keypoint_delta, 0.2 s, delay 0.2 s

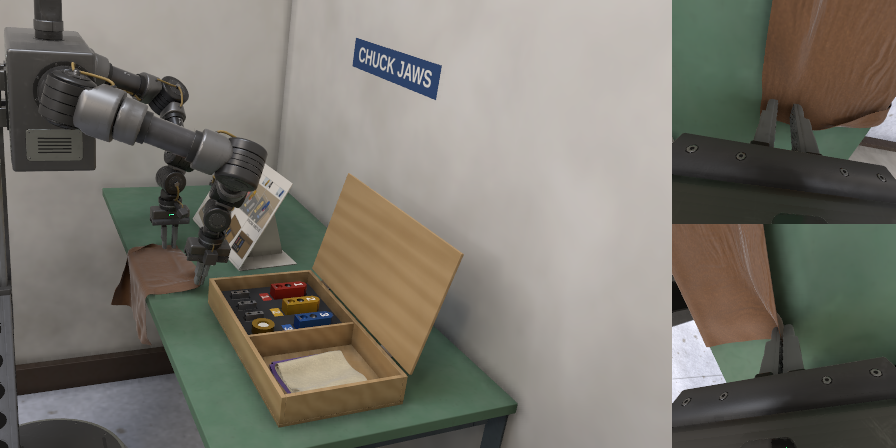R -275 846 1696, -20 97 10, 90 14 42, 2. L -415 867 1956, 1 100 0, -91 0 -42, 17. Base. Camera 880, 4 35 93, 99 -12 0

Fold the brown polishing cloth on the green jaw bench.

R501500500503501503495500499 L507501505471501487531499515 B500500500
